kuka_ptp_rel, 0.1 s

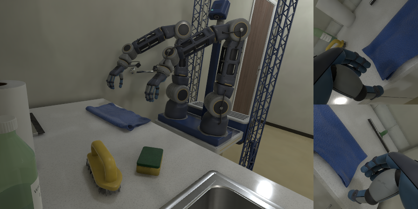R joints 19 -4 -21 126 42 40 -77, 534 -307 1021, 0 0 -100, 99 14 0, 40, tips 13 13 105, 18 65 105, 4 66 105, -10 66 102. L joints -44 -10 -4 132 -45 41 78, 513 -32 1020, 0 0 -100, -99 -14 0, 40, tips 13 -13 105, 18 -66 105, 3 -66 105, -11 -66 102. Torso joints 446. Camera 1083 568 1245, -68 -67 -30, -72 69 7

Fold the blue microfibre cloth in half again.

R: PTP_REL {A1 -0.27, A2 -0.05, A3 0.78, A4 0.19, A5 -0.62, A6 -1.84, A7 2.89}
R: GRIP(40.1)
L: PTP_REL {A1 0.39, A2 -0.51, A3 -0.65, A4 0.38, A5 0.10, A6 -0.46, A7 -1.01}
